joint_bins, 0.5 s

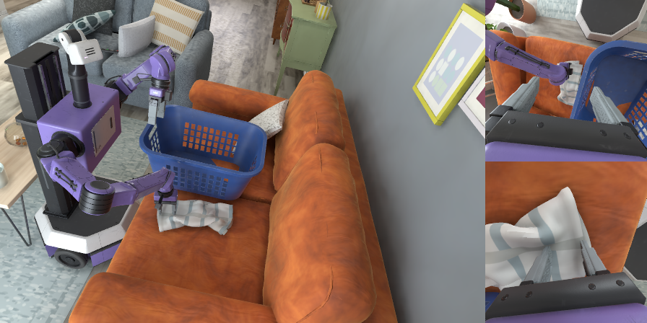R joints 105 40 58 113 -72 -75 -6, 464 -136 41, 8 0 -100, -98 -16 -8, 52. L joints 135 22 93 90 101 110 -139, 379 -35 466, 0 -31 -95, 0 95 -31, 94. Torso joints 400. Camera 713 -1031 1202, 3 76 -65, 98 13 18

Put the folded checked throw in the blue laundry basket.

125 126 127 126 124 131 128 140 128 128 128 127 128 128 127 255 127
